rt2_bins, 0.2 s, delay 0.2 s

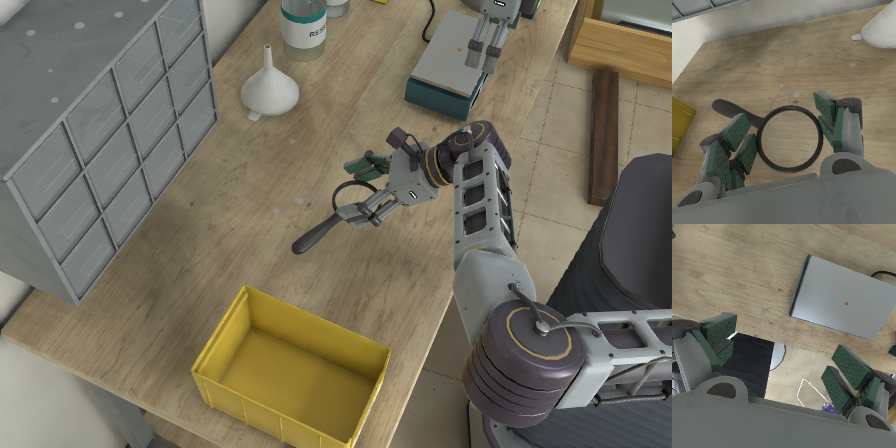R 516 -132 1092, 0 0 -100, 0 -100 0, 112. L 631 163 957, 75 24 -61, 30 -95 0, 82. Camera 390 833 1920, 21 -52 -83, -91 -42 4

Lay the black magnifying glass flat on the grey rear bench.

0 128 128 128 128 128 128 0 108 113 116 128 128 119 90
